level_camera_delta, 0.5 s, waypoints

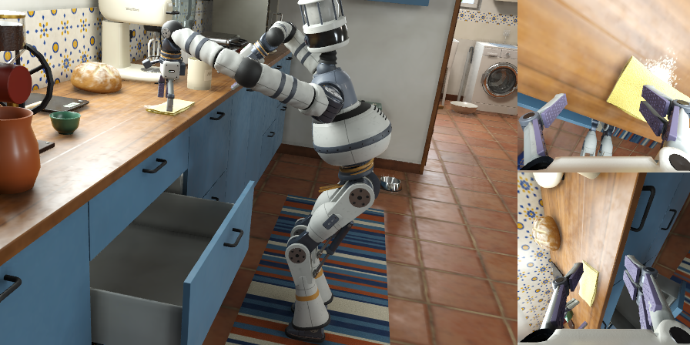R -84 352 1944, -70 71 0, 71 70 1, 67. L -263 400 1654, -7 99 11, -29 -13 95, 113. Camera 1363, 3 35 94, 100 -9 0

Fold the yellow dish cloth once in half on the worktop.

R516490519499495495503 L492515499484514492507
